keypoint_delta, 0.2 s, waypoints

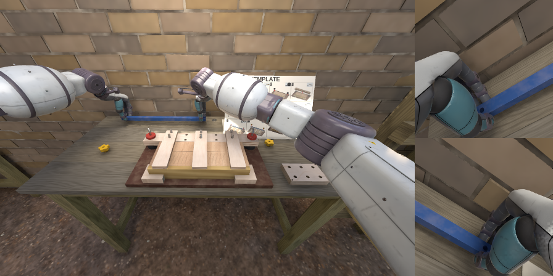R -34 376 698, 0 100 0, 1 0 100, 17, tips 21 39 153, 29 76 155, 6 77 155. L -460 374 703, 0 100 0, -1 0 -100, 17, tips 22 -40 153, 31 -77 154, 6 -77 154. Camera 422, 0 60 80, 100 0 0

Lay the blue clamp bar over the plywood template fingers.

R502469485501501515501501486t503525491i500482494m500491496 L502470486500500514500500484t503474491i499517494m500509497
